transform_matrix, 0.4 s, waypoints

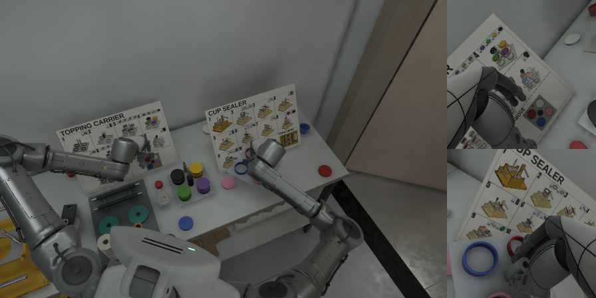R 668 -153 158, 0 -1 -100, 95 30 0, 15, tips 15 30 134, 26 61 136, 6 62 135, -11 47 60. L 617 294 153, 0 0 -100, -98 -18 0, 65, tips 12 -10 134, 26 -91 136, 7 -92 135, -11 -43 71. Base. Camera -43 -146 1203, 58 10 -81, 16 -99 -1
right matrix: -0.302 0.953 0.004 0.668 0.953 0.302 -0.006 -0.153 -0.007 0.002 -1.000 0.158; gripper: 0.015; thumb: 0.015 0.030 0.134; index: 0.026 0.061 0.136; middle: 0.006 0.062 0.135; ring: -0.011 0.047 0.060
left matrix: 0.185 -0.983 0.002 0.617 -0.983 -0.185 0.003 0.294 -0.002 -0.003 -1.000 0.153; gripper: 0.065; thumb: 0.012 -0.010 0.134; index: 0.026 -0.091 0.136; middle: 0.007 -0.092 0.135; ring: -0.011 -0.043 0.071
base: 0.000 0.000 0.000

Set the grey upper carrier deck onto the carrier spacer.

right matrix: -0.592 0.806 0.003 0.647 0.806 0.592 -0.005 -0.065 -0.006 0.000 -1.000 0.193; gripper: 0.001; thumb: 0.016 0.044 0.130; index: 0.024 0.053 0.133; middle: 0.006 0.056 0.132; ring: -0.011 0.046 0.061
left matrix: 0.185 -0.983 0.002 0.617 -0.983 -0.185 0.002 0.294 -0.002 -0.003 -1.000 0.153; index: 0.026 -0.092 0.136; middle: 0.007 -0.091 0.135
